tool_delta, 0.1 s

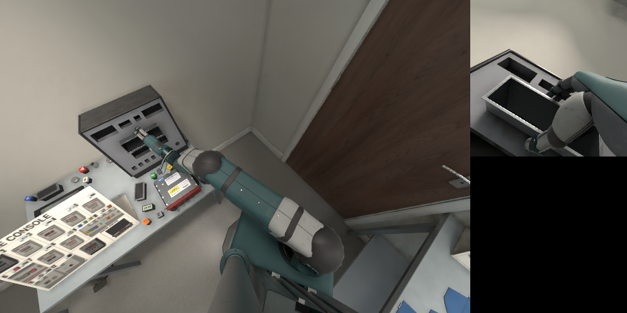R -457 637 443, -80 29 52, -20 -95 22, 78, tips 15 0 124, 21 93 125, 4 93 125. Base. Head 20 62. Camera 880, 0 88 47, 100 0 0

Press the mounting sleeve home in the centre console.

R505499483500501500499t500500500i500501500m500501500 B500500500
